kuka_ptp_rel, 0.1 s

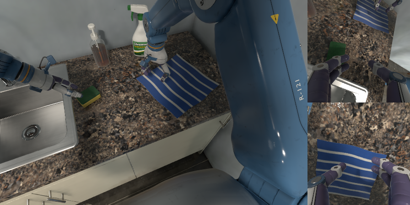R joints 136 0 88 0 -46 -33, 602 -227 117, 2 0 -100, 83 55 1, 60, tips 0 -39 145, 12 38 146, -12 38 146. L joints 129 2 79 43 -61 1, 613 95 143, -5 -61 -79, -88 -35 32, 44, tips 0 31 145, 12 -30 146, -12 -30 146. Torso joints 790. Camera 147 -28 631, 52 -22 -82, -38 -92 1

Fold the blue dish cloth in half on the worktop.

R: PTP_REL {A1 -0.32, A2 -0.24, A3 0.70, A4 -0.38, A5 1.11, A6 3.27}
R: GRIP(60.0)
L: PTP_REL {A1 -0.62, A2 -0.27, A3 0.59, A4 2.22, A5 -0.01, A6 -4.55}
L: GRIP(44.8)
